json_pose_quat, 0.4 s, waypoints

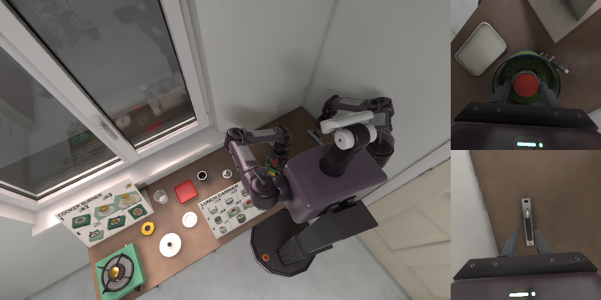R 509 -428 873, 0 0 -100, -19 98 0, 35. L 372 -34 917, 0 -1 -100, 57 82 -1, 62. Base. Camera -147 378 2118, 51 -9 -85, -31 -95 -8
{"right": {"position": [0.509, -0.428, 0.873], "rotation": [0.001, -0.093, 0.996, -0.001], "gripper": 0.035}, "left": {"position": [0.372, -0.034, 0.917], "rotation": [0.000, -0.297, -0.955, 0.003], "gripper": 0.062}, "base": [0.000, 0.000, 0.000]}

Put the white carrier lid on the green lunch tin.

{"left": {"position": [0.373, -0.034, 0.937], "rotation": [0.001, -0.293, -0.956, 0.002]}}
